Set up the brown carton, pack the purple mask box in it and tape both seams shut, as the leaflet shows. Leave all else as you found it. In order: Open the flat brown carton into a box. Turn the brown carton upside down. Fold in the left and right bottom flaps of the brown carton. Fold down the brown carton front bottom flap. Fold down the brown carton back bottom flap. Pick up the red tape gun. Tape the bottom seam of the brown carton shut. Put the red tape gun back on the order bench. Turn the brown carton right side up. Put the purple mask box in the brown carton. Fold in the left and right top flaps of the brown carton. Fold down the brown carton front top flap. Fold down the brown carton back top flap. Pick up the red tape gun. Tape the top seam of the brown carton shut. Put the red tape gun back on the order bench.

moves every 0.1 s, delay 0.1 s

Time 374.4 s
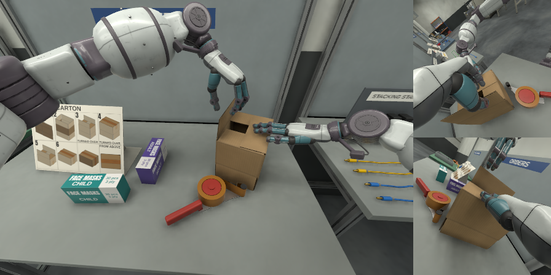C539 R567602363470593519420464548035t572628591i538677620m506690626e663551247 L511561370501600499408501540036t521471653i530414655m506414654e401529320 E500538

R500505500 L501520497e496508499
R500506500 L502521496
Ri500499501 L502518496
Rm499494507 L501511498
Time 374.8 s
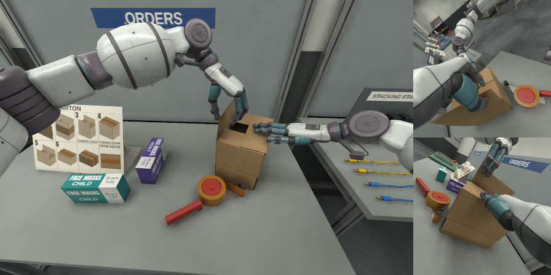C539 R566603363470593519420464548035t572628591i538677619m506690625e663551247 L512568368501600499408501540036t521471653i530414655m506414654e399533320 E500538

hold
hold
Ri499499502
Rm500493508 L503500500
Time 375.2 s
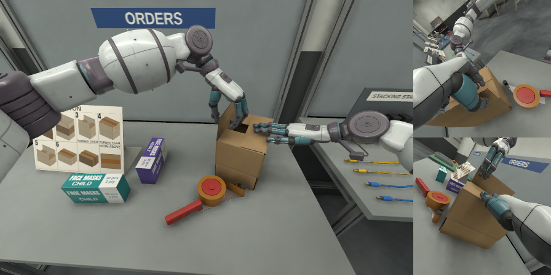C539 R566603363469593519420464548036t572628591i538678619m506690625e663552247 L512572367501600499408501540036t521471653i530414655m506414654e399535320 E500538

L505500499
Ri500499501 L506500498
L506500498
L506500498
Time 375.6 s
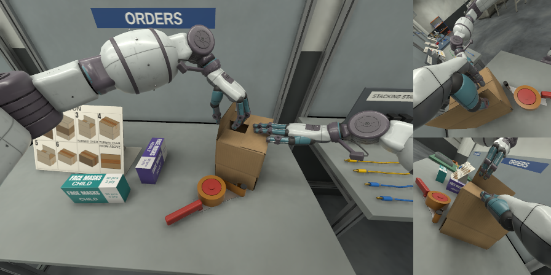C539 R566603363469593520420463548036t572628591i537678619m506690625e663552247 L514572366501600499408501540038t521472653i530414655m506414654e400535320 E500538

Ri500498501 L506501498
Ri500498502 L507501498t500496499
L507501498
Ri500498502 L506501498t500494499
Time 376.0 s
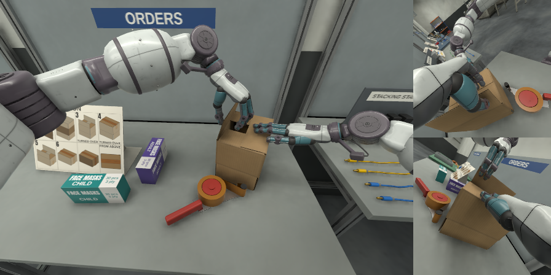C539 R567603363469593520420463548035t572628591i537677619m506690626e663552246 L517572365501600499408501540040t521474654i530414655m506414654e401535321 E500538

Ri500499502 L506501498t500493499e502497501
L506501498t500492499
L506502498t500491499
Ri501499501 L507502499
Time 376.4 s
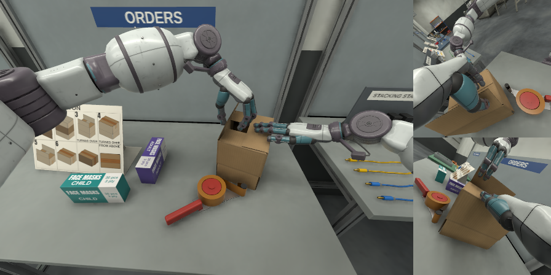C539 R567602363469593520421463548035t572628591i537677620m505689626e664551246 L519571364500600499408501540040t522474654i530414655m506414654e402533321 E500538

Ri501500500 L507502499t500491499
Rm502494506 L507502499t499490498
L507503498
Ri500499500 L507504498
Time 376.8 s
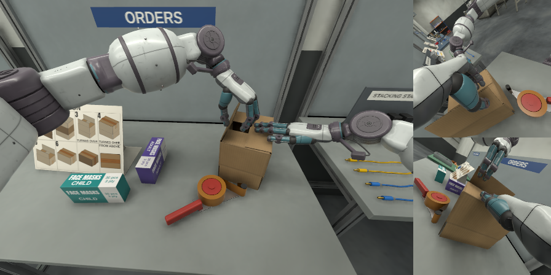C539 R567602363469593520421463548035t572628591i538677620m505689627e664551246 L521572363500600499408501540037t523471653i530414655m506414654e404534322 E500538

L507504499
Ri500500499m503495505 L506505499t498492499
Ri501500500m504495505 L506506499t498492499
Ri500499501 L506506499
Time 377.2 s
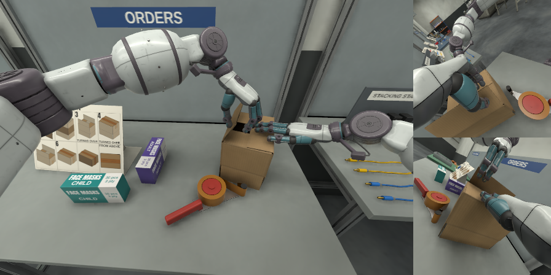C539 R567602363469593520421463549034t572628591i538677619m505689626e664551246 L523573363500600499408501539036t522470653i530414655m506414654e405534322 E500538

L506506499t498493499
Rm504495506 L506506499
Ri500499502 L506507499
Rm504495506 L506507499t498494499
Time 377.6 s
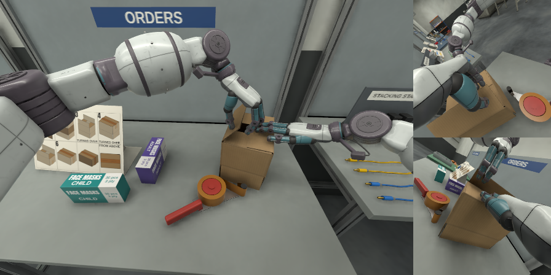C539 R567602363469593520421463549035t572628591i538677619m506689626e664551246 L525574362500600499408500539035t522469653i530414655m506414654e406535322 E500538

Rm504495506 L505507499
Ri499500500 L505508499t498495499e501501500
L505508499t498495499
L505508499
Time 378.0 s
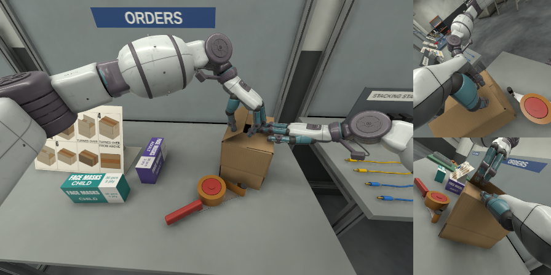C539 R567602363469593520421463549035t572628591i538677620m506690626e664551246 L526576361500600499408500539034t521469653i530414655m506414654e407536323 E500538

Rm504495505 L504509499
Rm504495505 L504509499t498496499
R499505500 L504509500
L504510500
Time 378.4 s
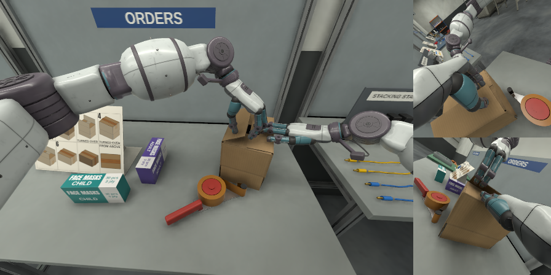C539 R567602363469593520421463549035t572628591i537677619m506690625e664551246 L527578361500600500408500539035t520469653i530414655m506414654e407536323 E500538

Ri500499501 L504510500t499496500
L503510500t500496500
L503510500t500496500
Rm504494506 L502511500
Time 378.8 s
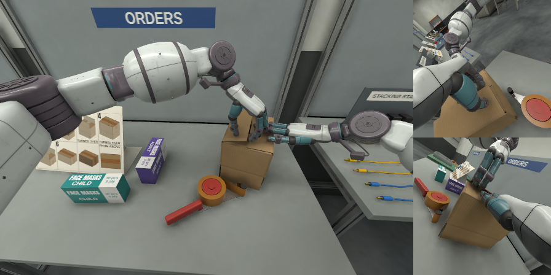C539 R567603363469593520421463549035t572628591i538677619m506690625e663551246 L528580360500600500408500540035t520470653i530414655m506414654e408537323 E500538

L502510500t500496499
L501509500
Rm504494507 L501507501t501496499
hold
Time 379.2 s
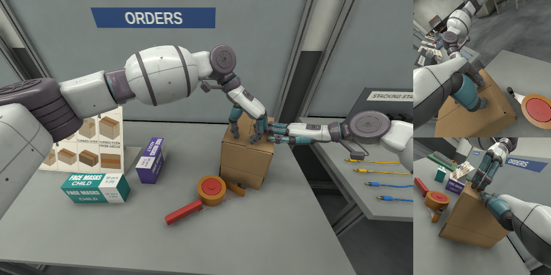C539 R567602363469593520421463549035t572628591i538677619m507690625e663551246 L529583360500600500408500540036t520470653i530414655m506414654e408539323 E500538

hold
Rm503494507
Lt501497500
Ri500499502
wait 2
Ri500500499m503493507 L500506501t502496499
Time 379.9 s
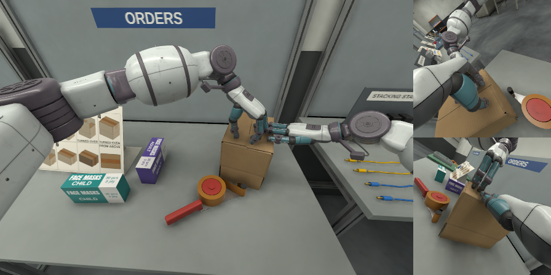C539 R567602363469593520421463549035t572628591i538678619m507690625e663551246 L529583360500600500408500540036t521470653i530414655m506414654e408539323 E500538

Ri500499500 L500507501
Ri500500499 L500508501
Ri500499502 L500509501
R499504499i500498502 L500510501t502497500
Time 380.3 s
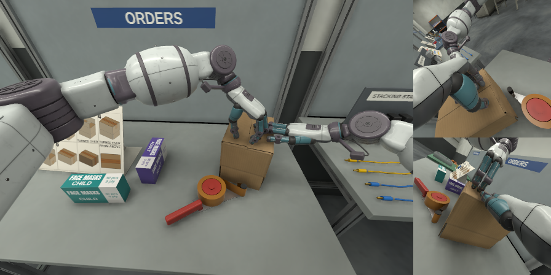C539 R567602363469593520421463549035t572628591i538677619m506690625e663551246 L529583360500600500408500540036t521470653i530414655m506414654e409539324 E500538

R499502500i500498502
R499499500 L499511501
R500496500i500499501
R501493500i500501500
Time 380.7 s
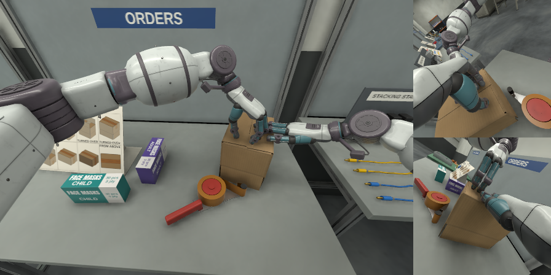C539 R567602363470593519421464549034t572628591i538676620m506689626e663551247 L529583360500600500408500540036t521470653i530414654m506414654e409539324 E500538

R503488499i500501499 L498511501i500501500
R508484498
R513481497m498504497 Lt502498501
R517481496m497506494 Li500502500
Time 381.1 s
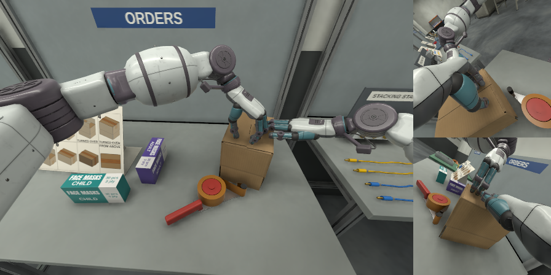C539 R568597362471594518419466549032t572628591i538677620m509683632e664550246 L529583360500600500408500540036t521469653i530413655m506414654e408539323 E500538

R520482495
R520488495 L498512501
R517493496 Lt502499500i500502500
R510498498 Lt502500500
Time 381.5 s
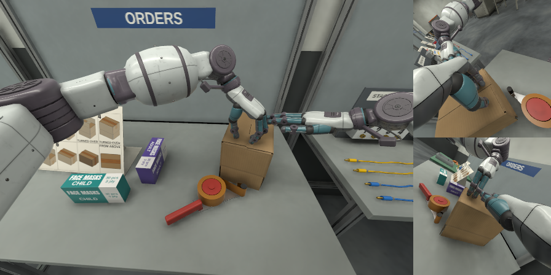C539 R575590360471594518419466548035t572628591i538677619m507689627e666547240 L529583360500600500408500540035t521469653i530413655m506414654e408539324 E500538

hold
Lt503501501i500502500
hold
hold
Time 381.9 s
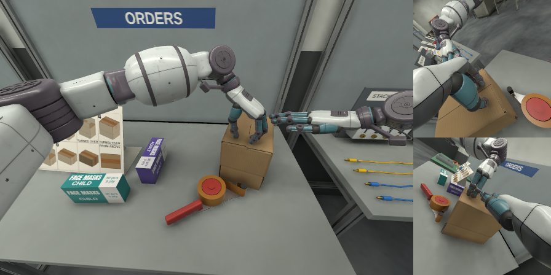C539 R579588359471594518419466548035t572628591i538677619m506689626e666546239 L529583360500600500408500540035t521469653i530414655m506414654e408539323 E500538

Lt503501500
R501502502
R501502503 Lt503501500i500501499
Lt503501500
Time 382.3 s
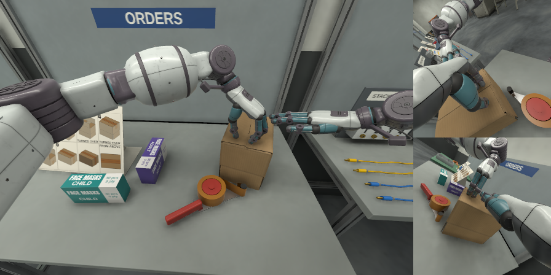C539 R579589359471594518419466548035t572628591i538677619m506689626e666546239 L529583360500600500408500540035t521470653i530415655m506414654e408539323 E500538

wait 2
Lt503501501
L498511501t502501500i500499500
L497511503499499499500t501497500i500501500m500501500e496504499 B498500499
L495511506t501494499i500503500m500502500 B496500497
L493511507499499499500t501492499i500505499 B494500495
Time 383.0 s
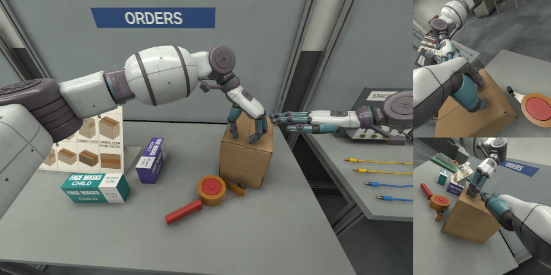C539 R579589359471594518419466548035t572628591i538677619m506689626e666546239 L528583361500600500408500540035t521470652i530414654m506414654e408538323 E500538

L491511509499499499500 B493500493
L490511511500498499500 B491500492
L489510513500498499500t501498501i500500501 B489500491
L487510515499498499500t501501501i500498501 B488500490
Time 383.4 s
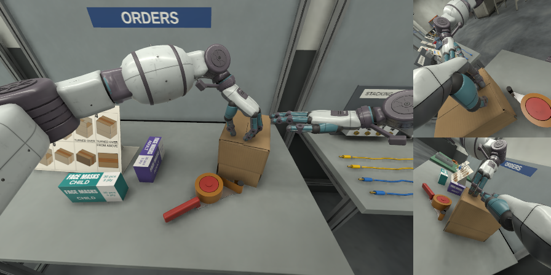C539 R579588359471594518419466548035t572628591i538677619m506689626e666546239 L525583364500600500407500538027t521464651i530419653m506416654e406539323 E500538

L486510516499497499500t501503501m500499500e493504498 B487500489
L485511517i500497501 B486500488
L483511518499497500500t501504501 B485500487
L482511519499497499500 B484500487
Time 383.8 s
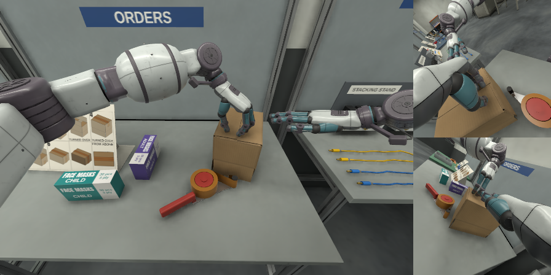C539 R579588359471594518419466548035t572628591i538677619m506689626e666546239 L519582370500600500406501535027t521464652i530419654m506415654e404538322 E500538

L481511520500497499500t501504501i500496500 B483500486
L481511519500497499500 B483501486
L481511519500497500500e493503497 B483501486
L480511519499497500500t501504501 B484500487
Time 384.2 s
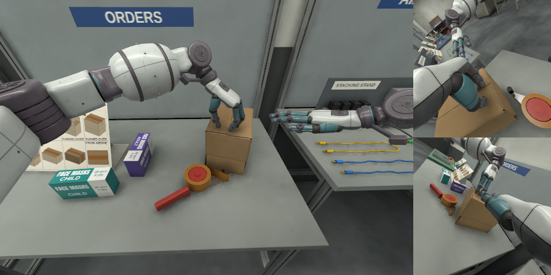C539 R579588359471594518419466548035t572628591i538677619m506689626e666546239 L512582378501600500405501531029t520466652i530417654m506415654e402539321 E500538

L480511518499497499500i500498501 B484500487
L482511517499497499500t501503501 B485500487
L483511516t501502501i500499501 B486500488
L484511515500498500500 B487500489
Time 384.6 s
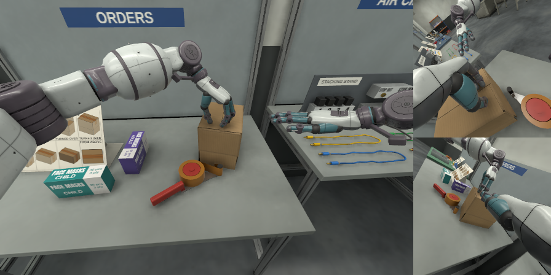C539 R579588359471594518419466548035t572628591i538677619m506689626e666546237 L505583384501600499404501528031t520467652i530416654m506415654e401539320 E500538

L485511514500498499500 B488500490
L487511512500498499500t501502501i500498500e495503498 B489500491
L488511510499498499500 B491500492
L491511508 B493500494
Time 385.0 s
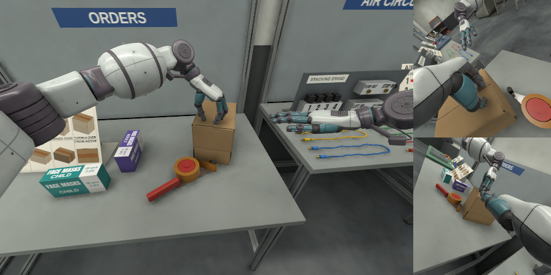C539 R579588359471594518419466548035t572628591i538677619m506689626e666546239 L498583391500600500403501525031t520467652i530417654m506415654e399539320 E500538

L493511507499499500500 B495500495
L495511505 B496500497
Li500498501m500499501
hold
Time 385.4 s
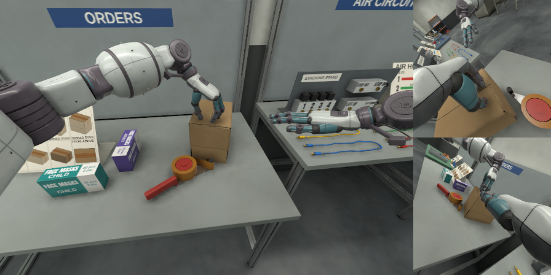C539 R579589359471594518419466548035t572628591i538677619m506689626e666546239 L495583393500600499403500523032t520468652i530417654m506415654e399539320 E500538

L499511501
Lt502502501
hold
hold
Rt502499501i500499502 L500501501500500500500
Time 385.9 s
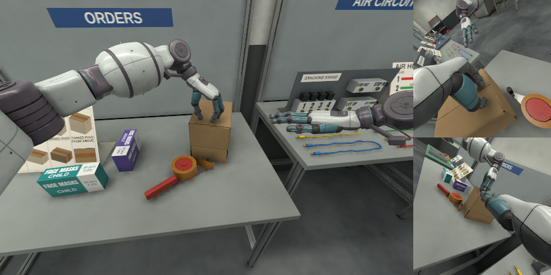C539 R579589359471594518419466548035t572628591i538677619m506689626e666546239 L495583393500600500403500523032t520468652i530416654m506414655e399539320 E500538

Rt518484509i498493508m500495505
Rt528452531i495476523m499478518
Rt510416550i494465527m499462523
Rt462393554i495466523m499458520
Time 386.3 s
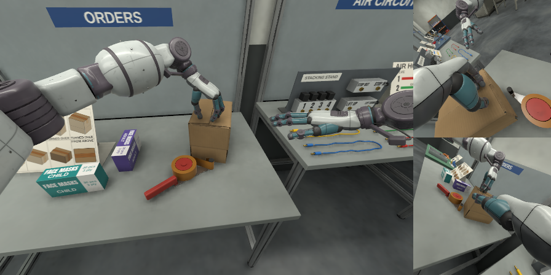C539 R579589359471594518419466548042t589613601i536669629m506682633e666546239 L495582393500600500403500524034t521469653i530416654m506414655e399538320 E500538

Rt425402533m500468510
Ri498490505m500479505
Ri499493503m500488502
Rt488490497
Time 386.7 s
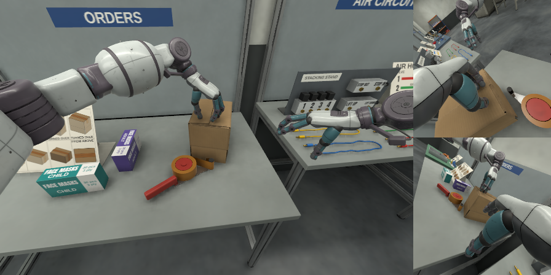C539 R579589359471594518419466548119t534497655i531635651m506637653e666546239 L495582393500600500403500524034t521469653i530416654m506414655e399538320 E500538

R493501499t495502500i500494502m500495500
R477502496499502498500t497508500i500493501m500493500 L500506501
R462503493498503497500t499511501i500491501m500490500
R456504492497503497500t500511500i500490500m500489500 L499507501
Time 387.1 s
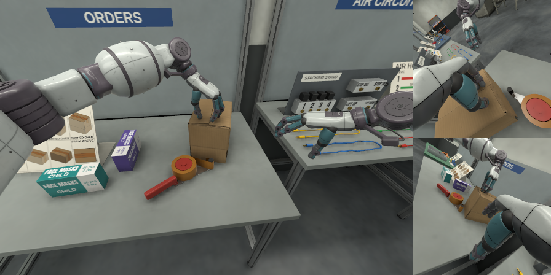C539 R573589358473595517420468550111t521494653i530625655m506626654e666546240 L496582393500600500403500524034t521470653i530416654m506414655e399539320 E500538

R456504493497503497500t500511500i500490500m500489500 L499507500
R457504492498504497500t500511500i500490500m500489500 L499508500
R457503491498504497500t500511500i500490500m500489500e493501522
R458502491498503497500t500511500i500489500m500489500 L499507500
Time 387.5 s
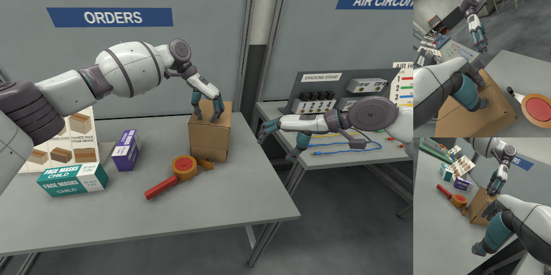C539 R557591354478596515421474555087t521506653i530613655m506614654e663548247 L496582393500600500403500524034t521469653i530416654m506414655e399539320 E500538

R458502492498503497500t500508500i500489500m500489500 L499508501
R457504492498503497500t500502500i500495500m500495500
R457504491498503497500t500502500i500495500m500495500
R457504491498503497500t500500499i500498500m500499500e483504533
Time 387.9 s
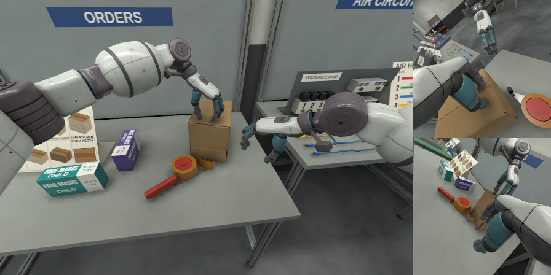C539 R537591350484598512423480560065t521516653i530601655m506601654e659549259 L495582393500600500403500524034t521469653i530416654m506414655e399539320 E500538

R457503492498504497500t500508500i500494500m500497500
R457503492497504497500t500501500i500499500m500499500
R457505493497503497500
R458507497498503497500
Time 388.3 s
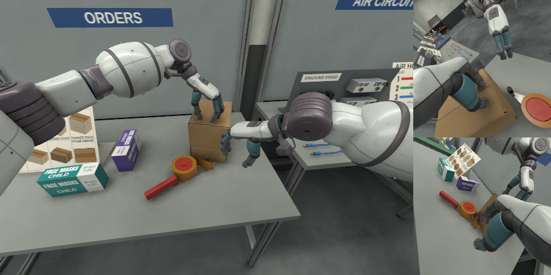C539 R519593345489599509425486565058t521520653i530597655m506599654e650553274 L495583393499600500403500524034t521469653i530416654m506414655e399539320 E500538

R458510500498503498500e469507539
R458511501497504498500
R459511501497504497500
R459511502498503497500
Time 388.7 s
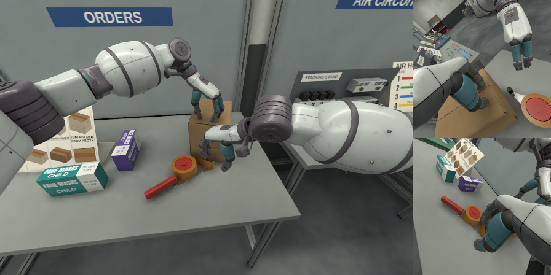C539 R501596344493600506429491569060t521518653i530598655m506599654e637556291 L495582393499600500403499524034t521469653i530416654m506414655e399539320 E500538

R459511502498503497500
R459511501498504498500e459506531
R458511501498504498500
R459511501498504497500
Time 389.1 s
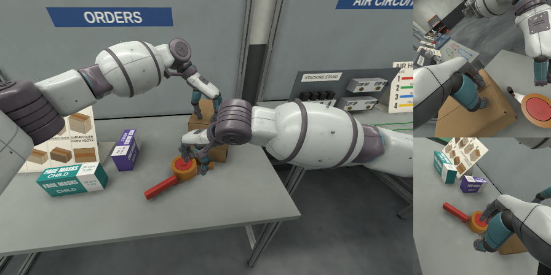C539 R486601344497600502431496573060t521518653i530598655m506599654e620559305 L495582393499600500403500524034t521469653i530416654m506414655e399539320 E500538

R460513502498503498500
R463518505499502499500e462509518
R466524507
R466526508501501500500
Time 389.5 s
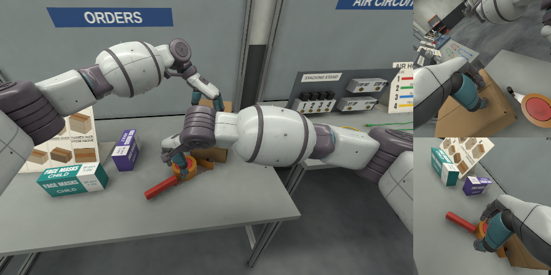C539 R468608345500600499435501576060t521518653i530598655m506599654e602563315 L495583393499600500403500524034t521469653i530416654m506414655e399539320 E500538

R471523508
R484513505500501501500
hold
hold
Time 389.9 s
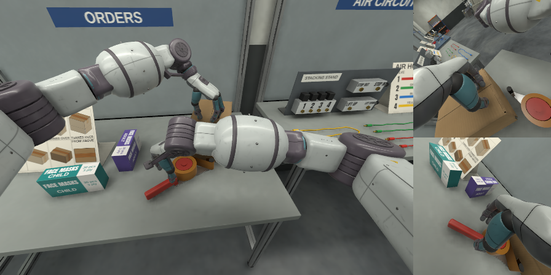C539 R458615347500600499436501577060t521518653i530598655m506599654e591569318 L496583393500600500403500524034t521469653i530416654m506414655e400539320 E500538

R501500501501500500500
hold
hold
hold
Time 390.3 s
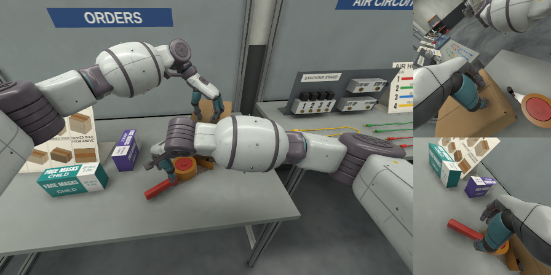C539 R458615347500600500436500577060t521518653i530598655m506599654e591569318 L495583393500600500403500524034t521469653i530416654m506414655e399539320 E500538

Rt500501500i500499500m500499500
R501503501t500504500i500496500m500496500
R500505501t500505500i500497500m500498500
R500507501t500499500i500499500
R500507501t500501500i500498500m500498500e501500500
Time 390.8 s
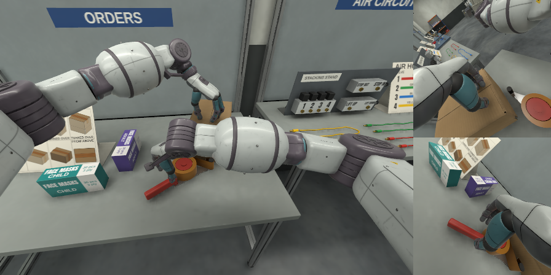C539 R458616347500600500436500577054t521521653i530595655m506596654e591570318 L495583393500600500403500524034t521469653i530416654m506414655e399539320 E500538

R501507501t500508499i500494499m500497499 L500508500
R501506501t500501500i500499500m500499500
R501507501t500502500i500498500m500499500
R500507501t500497501i500502501 L499509501
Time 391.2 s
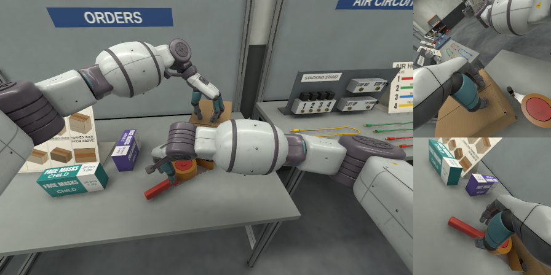C539 R458619347500600500436500577048t521524653i530592654m506594654e591570318 L496582393499600500403499524034t521470653i530416654m506414655e399539320 E500538

R500506501i500501500
R500506500t500499500
R500507501
R500507501
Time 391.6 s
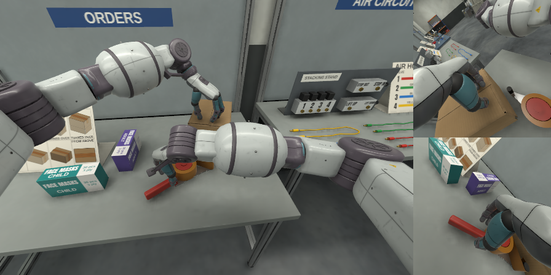C539 R458621347500600500436500577051t521522654i530593654m506594654e591572317 L495582393499600500403500524034t521470653i530416654m506414655e399539320 E500538

R500507501
R501507501
R501507501
R500507501
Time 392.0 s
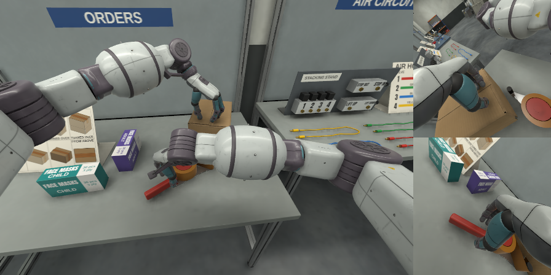C539 R459624347500600500436500577051t521522653i530594654m506594654e591573317 L495582393499600500403500524034t521469653i530416654m506414655e399539320 E500538

R500507501
R500506501 L500510501
R501506501
R500507501
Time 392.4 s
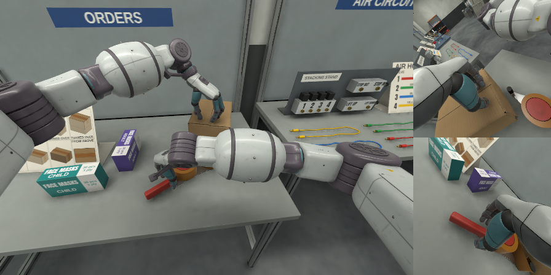C539 R459626347500600500436500577051t521522653i530594654m506594654e591575316 L496582393499600500403499524034t521470653i530416654m506414655e399539320 E500538

R500507501 L499510501
R500507501
R501506501
R501506501e501499499
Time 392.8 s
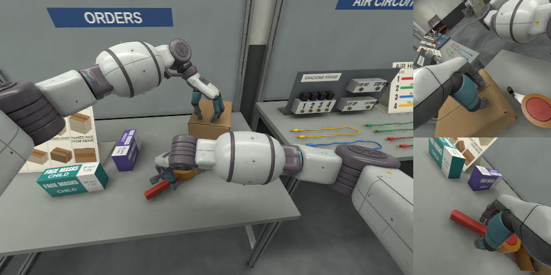C539 R459628347500600500436500577051t521522653i530594654m506594654e591576316 L496582393499600500403499524034t521470653i530416654m506414655e399539320 E500538

R500506501
L499511501
R500503501
hold
